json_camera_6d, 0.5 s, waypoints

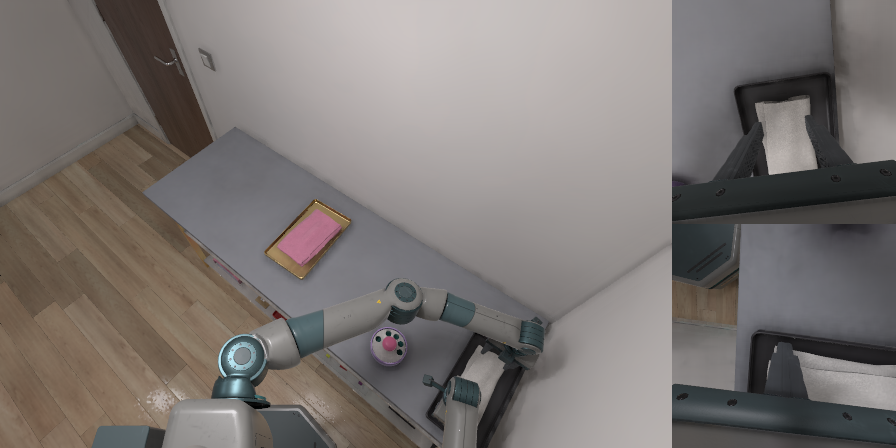R 330 578 1124, 2 56 83, 64 -64 42, 0. L 515 432 1149, 5 53 85, 77 52 -36, 66. Base. Camera 1283, -1 -56 -83
{"right": {"position": [0.330, 0.578, 1.124], "rotation": [-0.770, -0.520, 0.370, 0.638, -0.645, 0.421], "gripper": 0.000}, "left": {"position": [0.515, 0.432, 1.149], "rotation": [0.632, -0.673, 0.383, 0.773, 0.519, -0.365], "gripper": 0.066}, "base": [0.000, 0.000, 0.000]}

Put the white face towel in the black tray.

{"right": {"position": [0.328, 0.582, 1.122], "rotation": [-0.770, -0.521, 0.369, 0.638, -0.643, 0.423], "gripper": 0.000}, "left": {"position": [0.515, 0.432, 1.149], "rotation": [0.632, -0.674, 0.383, 0.773, 0.519, -0.365], "gripper": 0.066}, "base": [0.000, 0.000, -0.001]}
